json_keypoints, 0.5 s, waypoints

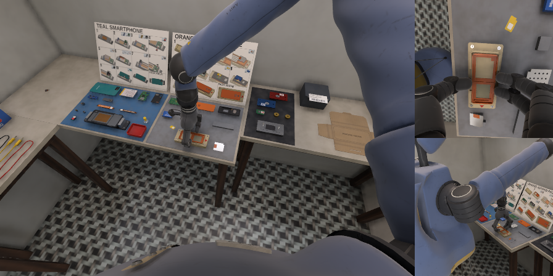R 647 32 828, 0 0 -100, 95 -31 0, 43, tips 0 -34 159, 15 32 161, -15 32 161. Base. Head -4 54. Camera 130 -8 1534, 58 -3 -81, -6 -100 0
{"arm": {"points": [647.5, 32.0, 947.9, 617.4, 41.8, 827.9, 677.2, 22.5, 827.8], "thumb": [0.0, -33.8, 159.1], "index": [15.2, 31.6, 160.8], "middle": [-15.2, 31.6, 160.8]}, "base": [0.0, 0.0, 0.000], "head": [-0.063, 0.946]}

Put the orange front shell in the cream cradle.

{"arm": {"points": [647.4, 31.6, 955.5, 617.4, 42.4, 835.6, 677.2, 22.9, 835.4], "thumb": [0.0, -33.1, 158.1], "index": [15.2, 31.1, 159.9], "middle": [-15.2, 31.1, 160.0]}, "base": [0.5, 0.0, 0.000]}
